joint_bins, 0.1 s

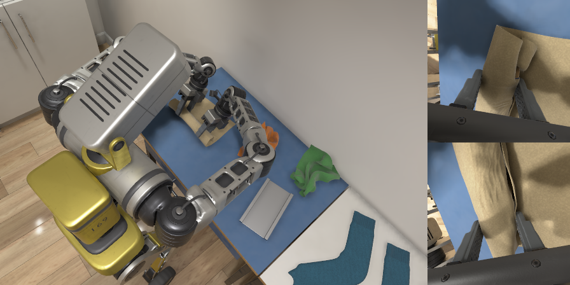R joints 81 8 -98 63 -65 84 -29, 425 17 829, -45 20 -87, 87 -12 -48, 47. L joints 82 22 -100 64 -71 100 125, 439 143 829, -52 2 -85, 85 -12 -52, 47. Torso joints 371. Base. Camera -84 -361 1789, 45 28 -85, 67 -73 11

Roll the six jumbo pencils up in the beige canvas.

126 126 129 123 132 133 126 105 126 126 128 122 131 133 127 103 128 128 128 128
